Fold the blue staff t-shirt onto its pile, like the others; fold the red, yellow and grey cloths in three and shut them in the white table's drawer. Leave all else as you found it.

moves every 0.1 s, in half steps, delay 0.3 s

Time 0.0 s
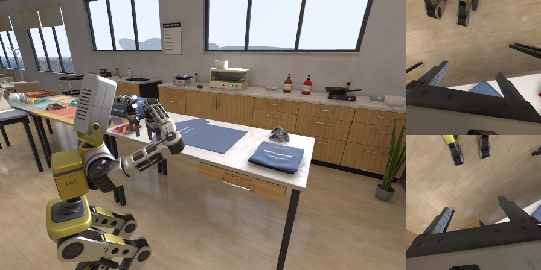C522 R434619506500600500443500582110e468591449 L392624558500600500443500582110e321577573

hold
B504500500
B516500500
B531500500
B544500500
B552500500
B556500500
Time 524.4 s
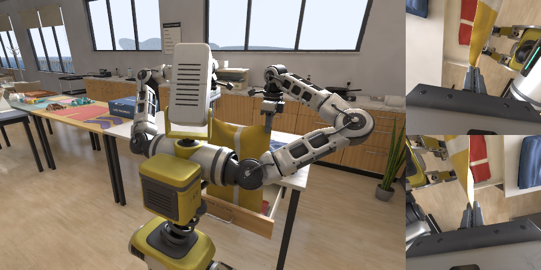C522 R563575435501600505551495586002e599549377 L508571467504600503450505414001e438531485

L500502500
hold
hold
hold
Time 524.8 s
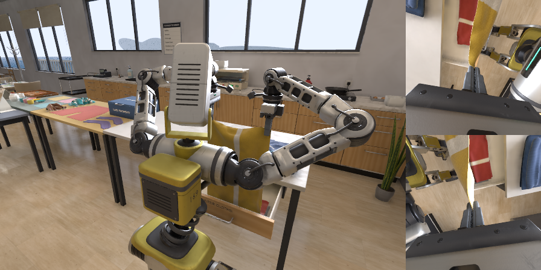C522 R562577435500600504551496586002e599549377 L508573467503600502450504414001e438532486

hold
hold
hold
R500502500 L500502500
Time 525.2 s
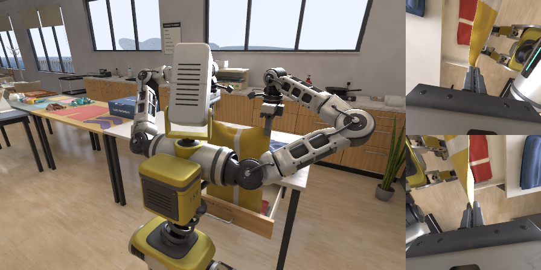C522 R562577435500600504551496586002e599549377 L508573467503600502450504414001e438532486

R500506500 L500506500
R502512501 L501510503
R501514503 L501514503
R502514505 L501514504
R502514505 L502514505
R506514508 L506514508
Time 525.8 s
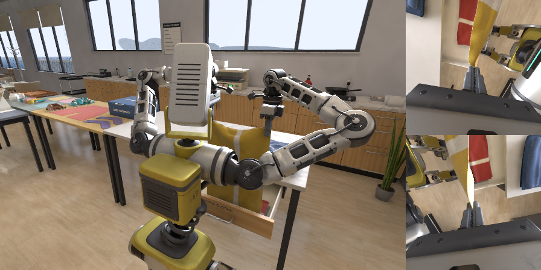C522 R563579435500600504551496586002e600550377 L508575467503600502450504414001e438532486

R507514511 L507514511
R508514513 L507514515
R509514516 L509514516
R510512519 L511512517
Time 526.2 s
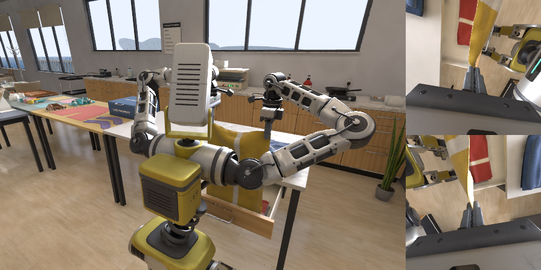C522 R563582436500600504551496586002e601551377 L509578468503600502450504414001e439533488

R510508519 L510508519
R510506519 L510506519
R509504518 L510506519
R510504519 L510504519
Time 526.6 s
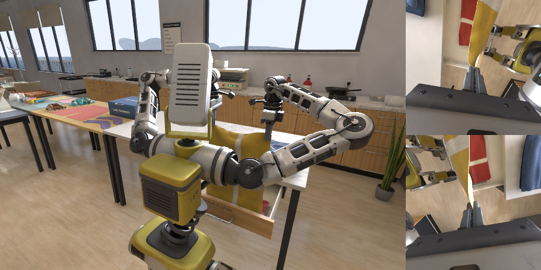C522 R565585440500600504551497586002e601552379 L511581472503600502450504414001e440535489

R512504521 L512504519e506500500
R512504521 L514504522
R514504522 L513502524
R515504524 L513502524
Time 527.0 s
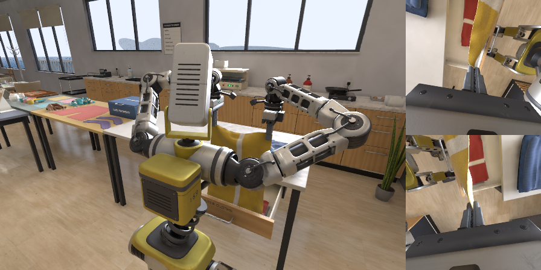C522 R568586444500600504551496586002e601552382 L513582476503600502450504414001e442536491

R515502524e495494513 L515502524
R515502524 L514504526
R514500526 L514502526
R514502526 L514502526
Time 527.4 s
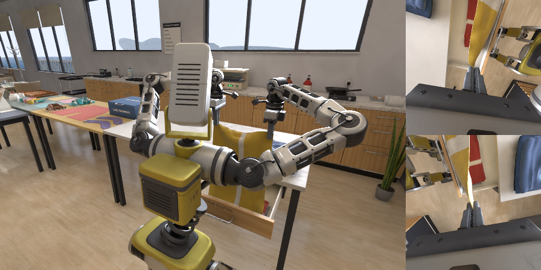C522 R571587449500600504551497586002e602553385 L516583481503600502450504414001e444537491

R513502524 L513502524
R510500519 L510500519
R508500513 L508500513
L504500506
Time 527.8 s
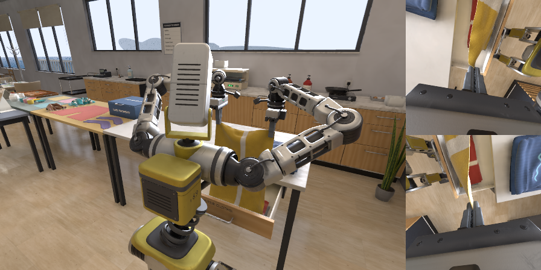C522 R574587455500600504551497586002e601552388 L520583487503600502450503414001e447538493

hold
hold
hold
hold
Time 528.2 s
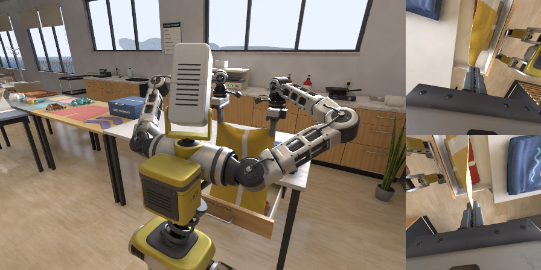C522 R576587458500600504551496586002e601552391 L521583490503600502450504414001e448539493

hold
hold
hold
hold
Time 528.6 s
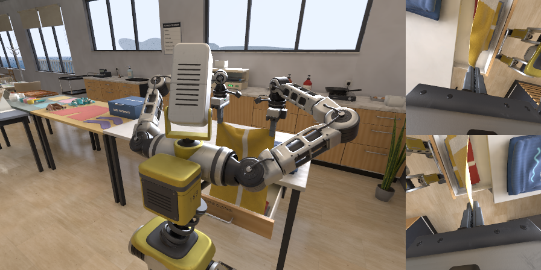C522 R576587458500600504551496586002e601552391 L521583490503600502450504414001e448539493

hold
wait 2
R503504503 L503504503
R506510506 L506510506
R507516511 L507518509
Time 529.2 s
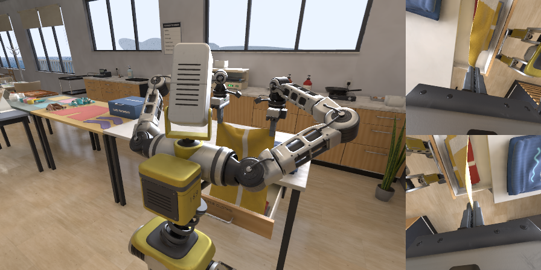C522 R576587457500600504551496586002e601552391 L521583489503600502450504414001e448539493

R509520512 L509520512
R509524512 L509522512
R509524512 L509524512
R509524512 L507524511
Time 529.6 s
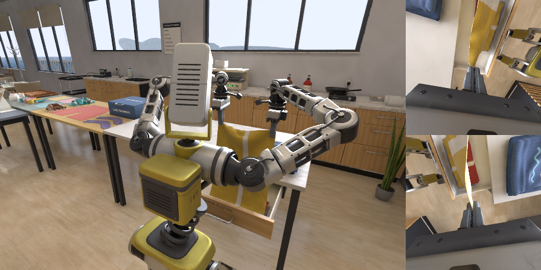C522 R577590459500600504551496586002e601553391 L523586491503600502450504414001e449540494

R507524511 L507524511
R507524509 L507526511e505506504
R507526511 L507526511
R505528510e501504504 L505526510
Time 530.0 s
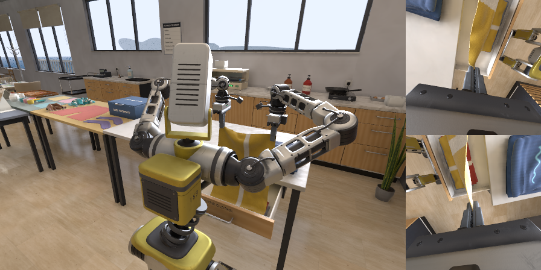C522 R579595462500600504551497586002e602555393 L525591494503600502450504414001e451543496

R505528510 L505528510
R506528508 L506528508
R506528508 L506528508
R504528508 L506528508
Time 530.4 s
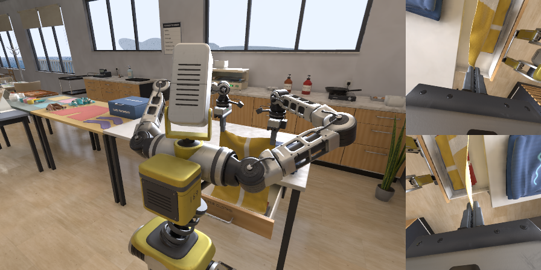C522 R580601464500600504551497586002e603556394 L526597496503600502450504414001e452544497

R504524508 L504526508
R504520506 L502520505
R503514503 L501514503
hold
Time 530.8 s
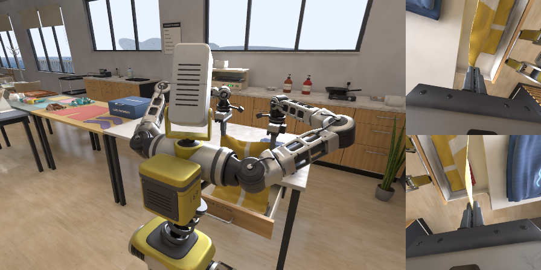C522 R581608466500600504551496586002e603559395 L527603498503600502450504414001e453547499

hold
hold
hold
hold
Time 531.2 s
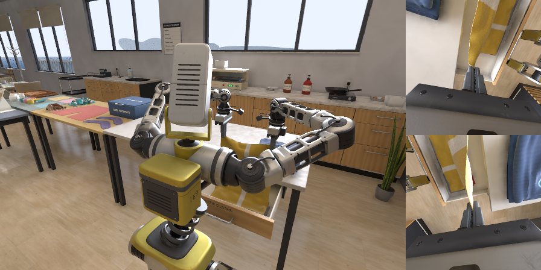C522 R582610467500600504551496586002e604560396 L527606498503600502450504414001e454549500

hold
hold
hold
hold
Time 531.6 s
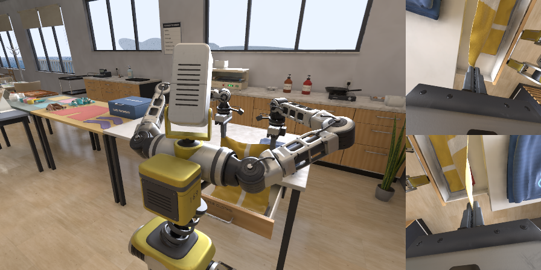C522 R582610467500600504551496586002e604560396 L527606498503600502450504414001e454549500

hold
hold
hold
R496508494 L498506495
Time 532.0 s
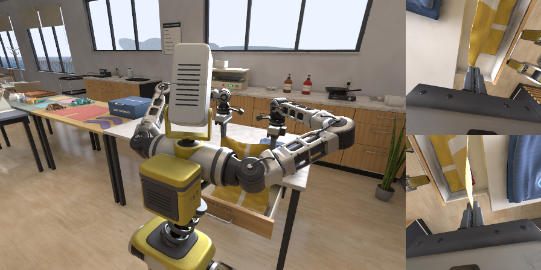C522 R582610467500600504551496586002e604560396 L527606498503600502450504414001e453549499

R492514487 L494514487
R490520481497500501500 L490520481497500501500
R488524479 L486524478
R487526476 L486528478
R485526476499500502500 L487526476497500501500e493498502
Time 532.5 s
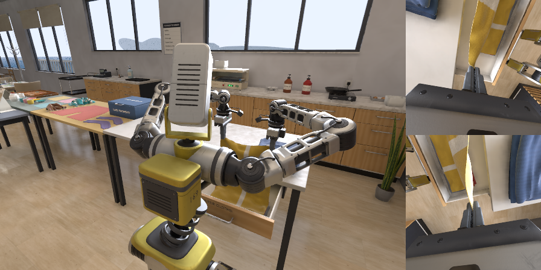C522 R581612465500600504551496586002e604561395 L527608496503600502450504414001e453549500

R485526476497500501500 L485526476
R487526476497500501500 L487526476
R487526476 L486526478497500501500
R487526476497500501500 L486524478
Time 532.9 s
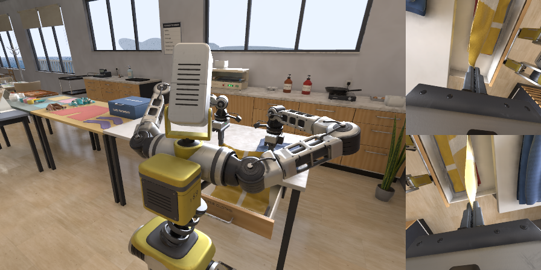C522 R578618459500600503551498586002e606563392 L523614491502600501450502414001e451549500

R488524479 L487524476
R488524479497498501500e502502488 L489526477
R486524478 L488524479497500501500
R486524478499500502500 L486524478
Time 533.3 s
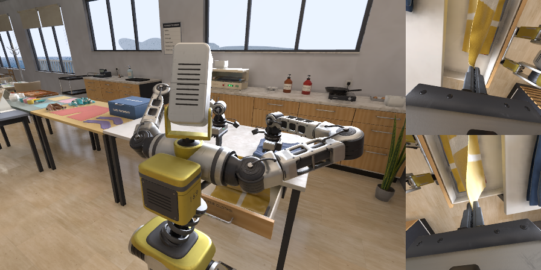C522 R575624454499600501551499586002e607565389 L520619486502600500450501414001e450550501

R488524479 L486524478497502501500
R488524479497500501500 L488524479
R488524479 L488524481497500501500
R488524479497500501500 L488524479
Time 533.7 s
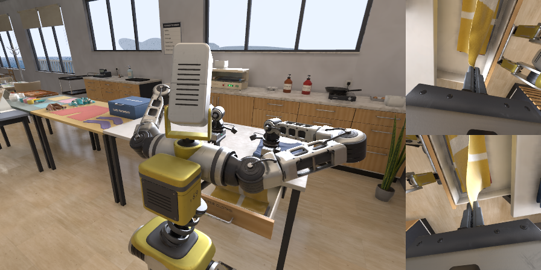C522 R572629450498600501550500586002e608567387 L518625481501600499450500414001e450551502

R488524479 L488524479497500501500
R488524479497500501500 L488524479e507500498
R488522481 L488522481497500501500
R488522481497500501500 L490522481
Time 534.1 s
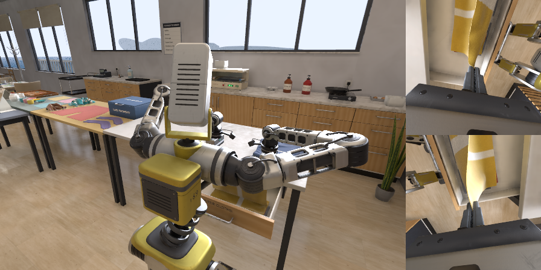C522 R569634445498600499550502586002e608569385 L515630477501600498449498414001e450553503

R490522481497500503500 L490524481497500501500
R490522481 L490522480
R490520481 L490520481497500501500
R491518484 L491518484
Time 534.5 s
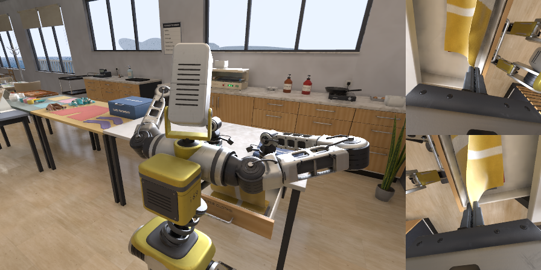C522 R566640441497600498550504586002e609571384 L512636473500600496449497414001e452553503

R494514487497500501500 L491514488
R496510492 L494510492499500502500
hold
R499502497
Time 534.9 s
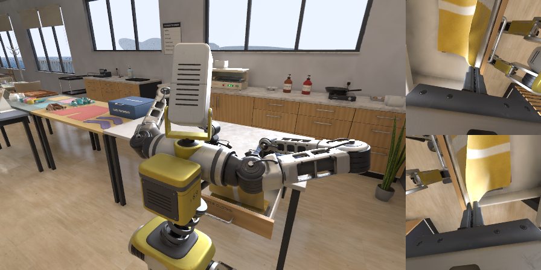C522 R564644437496600497550505586002e609574383 L510640469499600495449495414001e453555503

hold
hold
hold
R502504505 L502506505
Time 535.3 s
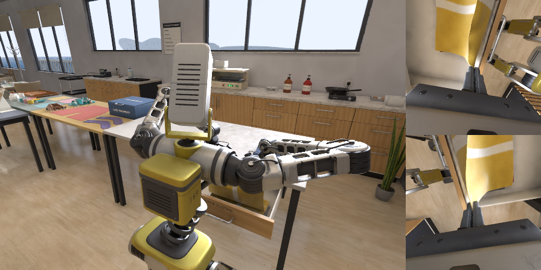C522 R564645436496600496550505586002e610574383 L510641468499600495449495414001e454555503

R505512510 L505512510
R508518513497500501500 L509518516497500501500
R511520517497500501500 L510520519
R510520519497500501500e500500519 L510522519497500501500
R510520519497500501500e500500519 L512524519497500501500
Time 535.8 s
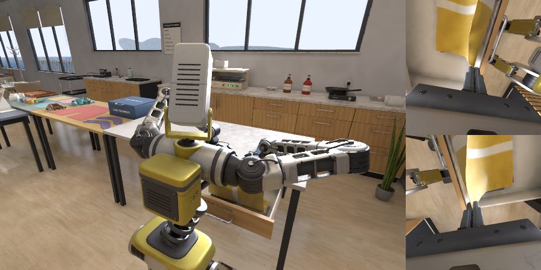C522 R564646437496600496550506586002e610575384 L510642469499600495449495414001e454556504

R510522519497500501500e500502519 L512524519497500501500
R509522518497500501500 L510522519497500501500
R509520516497500501500 L510522520497500501500
R509522516497500503500 L510524520497500501500
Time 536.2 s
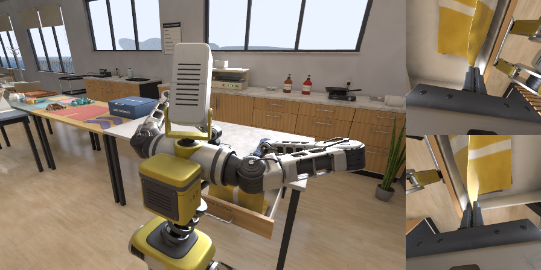C522 R567651441495600494550508586002e610575388 L513647473497600493450492414001e456560505

R510522519 L512524519497500501500
R510520519497500501500 L512522519497500501500
R509520516497500501500 L510522519497500501500
R509520516497500501500 L509524518497500501500
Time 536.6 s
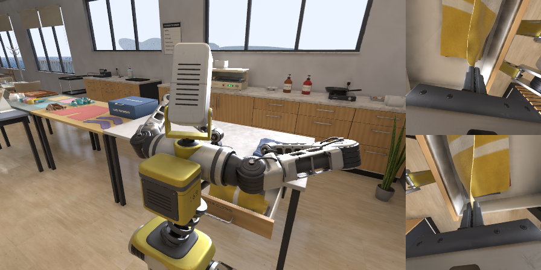C522 R569656445493599492550511586002e609577392 L515652478496599491450490414001e458565507

R509520516497500501500 L510524519497500503500
R509520516497500501500 L510524519497500503500
R509520516497500503500 L510524519497500501500
R509520516 L510524519497500501500
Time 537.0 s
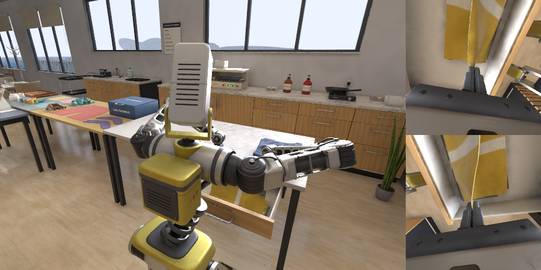C522 R571660448492599490550513586002e609579396 L518658482495599489450488414001e459569508

R509520516497500501500 L510524519496500501500
R509520516497500501500 L510524519496500501500
R507520515497500501500 L510524519497500501500
R509520516497500501500 L511524517497500501500
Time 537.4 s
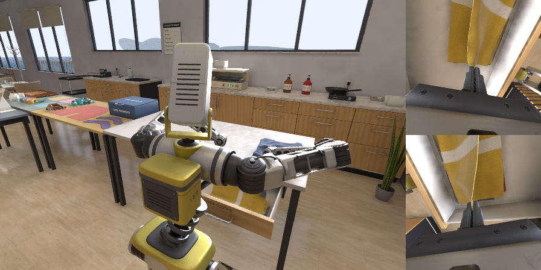C522 R573665452490599488550516585002e609581400 L520663486493599486450485415001e462575508

R509522516497500503500 L511524517497500501500
R508522513 L509524516497500501500
R506518513497500501500 L509522516499500502500
R507516511 L508522513499500502500
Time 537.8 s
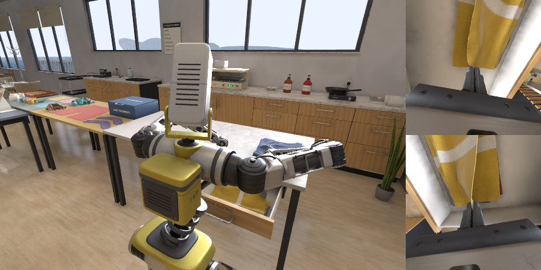C522 R575670456489598485549518585002e608584405 L523668490493598483450482415001e464580509

R506514508 L505516510
R504510506498500499500 L504512508
hold
L502502501498500499500
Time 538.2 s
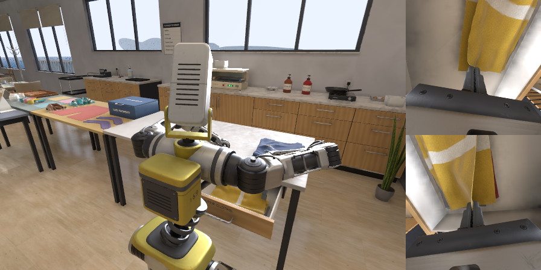C522 R577674459488598484549520585002e607586408 L525674493491598482450480416001e467585508

R500500500 L500500500
Le503494499
hold
hold
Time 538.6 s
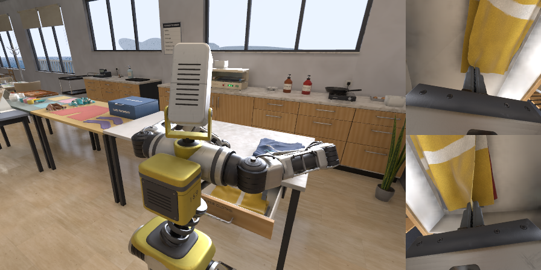C522 R578675459488598483549521585002e606587409 L525675494491598482450480416001e467586508

R500498500499500502514 L500498500499500502514
R501498503499500502516e499496502 L501498503499500502516
R504498506500500500500e498494506 L503498503500500500500
R504498508501500498505e499496504 L502498505503500499505
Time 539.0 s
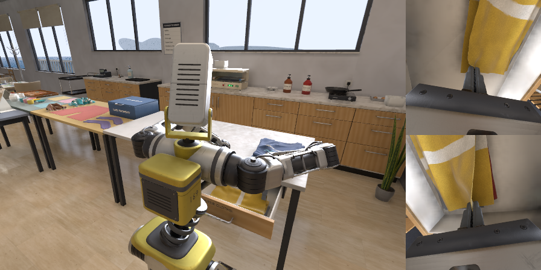C522 R578675459488598483549521585002e606587409 L525675494491598481450480416001e467585508

R506498508503500499500e497498503 L504496508
R507496511503500499504 L505494510503500499505
R506492513503500499500 L505494510503500499500
R508490513505500498503 L506492508503500497500
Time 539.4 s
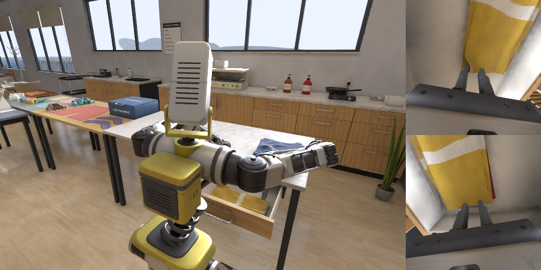C522 R578675460488598483549521585023e606587410 L526675495491598482450480416022e468585508

R507488511506500496500 L504488506506500496500
R507480511508500496503 L502480505508500494505
R505470510510500495500 L502470505510500495500
R505464510510500495500 L502464505510500495500
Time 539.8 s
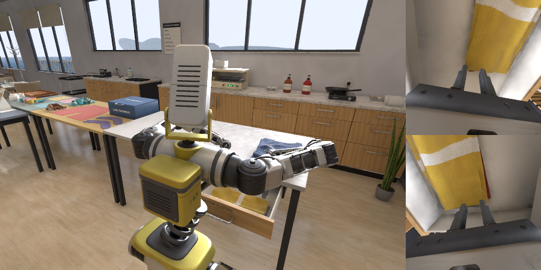C522 R580673463489598486549518585030e606586410 L527673497493598484450482415027e467585508

R504458508508500494500 L501458503508500494500
R503454503508500494503 L502456501508500496503
R500452500506500496500 L501452498508500496500e489458496
R499450496506500496500 L498448495506500496500e487456495
